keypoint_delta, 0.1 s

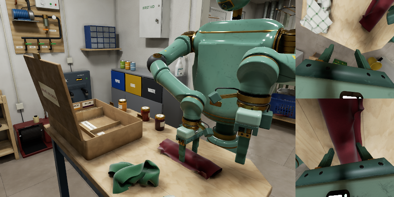R 163 421 634, 0 100 0, -75 0 -67, 70. L 244 266 419, 0 100 1, 54 0 84, 66. Base. Camera 438, 0 30 95, 100 -1 0

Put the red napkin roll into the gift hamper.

R499501500494499493509500506 L500500500 B500500500
